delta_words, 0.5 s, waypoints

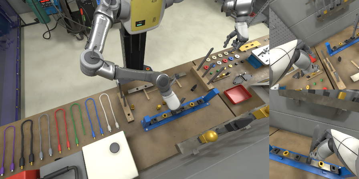R 255 745 287, 40 91 14, 31 1 -95, 3, tips 16 35 134, 18 62 136, 7 48 68, -11 46 60. L 572 603 611, -16 99 -6, -36 0 93, 16, tips 15 -28 134, 17 -74 135, 7 -47 80, -11 -43 71. Base. Camera 1727, 0 88 47, 100 0 0

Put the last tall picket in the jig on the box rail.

R left 120 up 72 near 8 tipnear 3 ccw 1 tipleft 7 open 8t499496500i499509499m500499509r500497511 L left 24 down 118 away 46 tipnear 5 cw 2 tipleft 13 close 1t499500501i499500500m500499500r500500500 B500500500
